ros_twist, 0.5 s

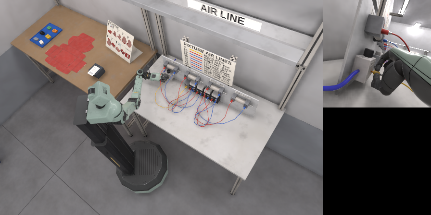R 412 579 50, 71 3 -70, 62 -48 61, 0, tips 24 42 129, 27 68 131, 8 54 76, -13 52 67. Base. Camera 609 -826 1925, -12 50 -86, 99 -2 -15

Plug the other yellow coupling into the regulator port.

twist: {linear: {x: 0.004, y: 0.005, z: 0.004}, angular: {x: 0.00, y: 0.00, z: 0.00}}
gripper: {position: 0.000}
thumb: {thumb_x: 0.000, thumb_y: -0.003, thumb_z: 0.002}
index: {index_x: -0.001, index_y: 0.001, index_z: 0.001}
middle: {middle_x: 0.000, middle_y: 0.000, middle_z: 0.000}
ring: {ring_x: 0.000, ring_y: 0.000, ring_z: 0.000}
cmd_vel: {linear: {x: 0.000, y: 0.000}, angular: {z: 0.000}}
